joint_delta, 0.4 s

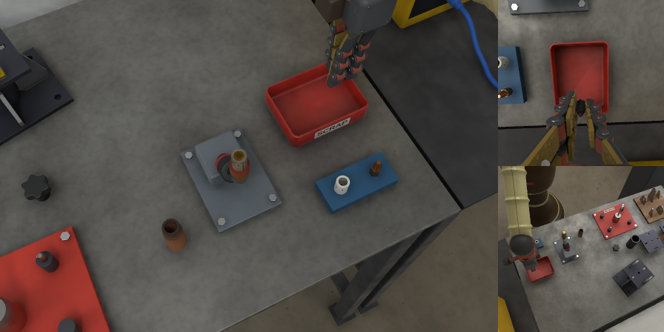R joints -2 48 17 54 0 60 -107, 803 24 94, 0 1 -100, 95 31 0, 11. Torso joints 256. Camera 366 206 714, 43 -5 -90, -14 -99 -1

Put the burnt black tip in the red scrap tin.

R500506506501502485502496
